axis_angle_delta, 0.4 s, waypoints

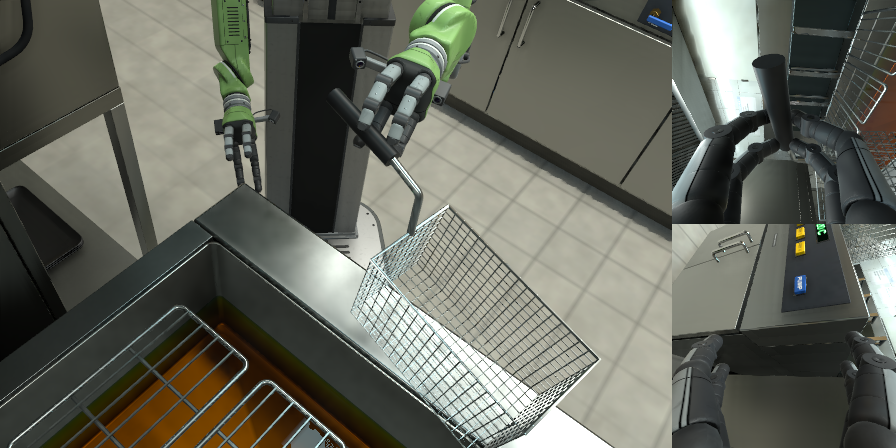R 170 -187 790, 97 9 -24, 25 -13 96, 126, tips 18 -74 147, 18 74 147, -18 74 147, -18 -74 147. L 537 -23 1228, 87 -50 -1, -3 -3 -100, 13, tips 19 11 145, 18 -17 147, -18 -12 145, -18 14 146. Camera 1035 -165 1694, -62 13 -78, 10 99 9

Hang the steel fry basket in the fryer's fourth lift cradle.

right position: 0.0 0.0 0.0
left position: 0.0 -0.1 0.3; rotation: 0.47 -0.88 0.00 1.8; gripper: 0.0; thumb: -0.1 -2.5 -1.4; index: 0.0 4.4 -3.0; middle: 0.0 3.3 -2.0; ring: 0.0 -3.9 -2.5
